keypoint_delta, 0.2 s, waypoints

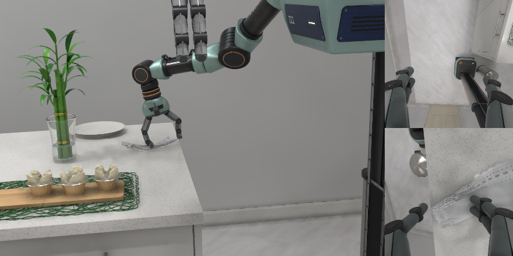R -111 478 1708, 21 98 3, -96 22 -16, 80, tips 0 -49 145, 12 48 147, -12 48 147. L -12 72 739, 0 100 0, -12 0 99, 126, tips 0 75 145, 12 -74 147, -12 -74 147. Camera 1415, -1 25 97, 100 4 0

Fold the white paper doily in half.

R500502500505498501497501500t500499500i500504500m500504500 L500500501500500499500500499
